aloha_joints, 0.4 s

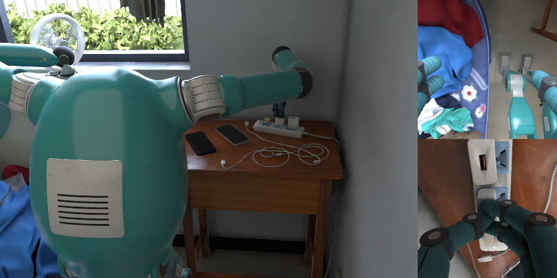R joints 74 71 -50 68 83 -86 -150, 574 -445 820, 2 0 -100, -96 29 -2, 0, tips 0 0 143, 12 0 143, -12 -2 143. L joints 96 93 -76 134 -85 78 -26, 367 276 891, 0 0 -100, 1 -100 0, 95, tips 0 57 146, 12 -56 146, -12 -56 146. Torso joints 421. Base. Camera -945 -409 1585, 86 14 -50, 13 -99 -5
[1.680, 1.623, -1.330, 2.335, -1.491, 1.359, -0.460, 0.76, 0.000, 0.057, 0.146, 0.012, -0.056, 0.146, -0.012, -0.056, 0.146, 1.295, 1.231, -0.872, 1.190, 1.444, -1.500, -2.617, 0.00, 0.000, 0.000, 0.143, 0.012, 0.000, 0.143, -0.012, -0.002, 0.143, 0.421, 0.000, 0.000, 0.000]

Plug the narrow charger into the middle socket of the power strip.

[1.685, 1.629, -1.325, 2.339, -1.487, 1.362, -0.461, 0.76, 0.000, 0.056, 0.146, 0.012, -0.056, 0.146, -0.012, -0.056, 0.146, 1.358, 1.265, -0.902, 1.200, 1.489, -1.549, -2.616, 0.00, 0.000, 0.003, 0.140, 0.012, 0.003, 0.143, -0.012, 0.000, 0.143, 0.420, 0.000, 0.000, 0.000]
